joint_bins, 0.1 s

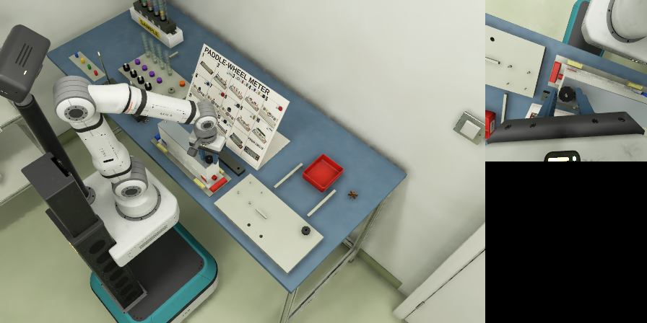R joints 27 -13 137 0 56 -52, 304 -128 120, 0 -1 -100, -41 91 -1, 37. Torso joints 420. Base. Camera -207 -819 1356, 39 40 -83, 72 -69 0

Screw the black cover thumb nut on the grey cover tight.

128 128 128 128 128 87 85 128 128 128 128
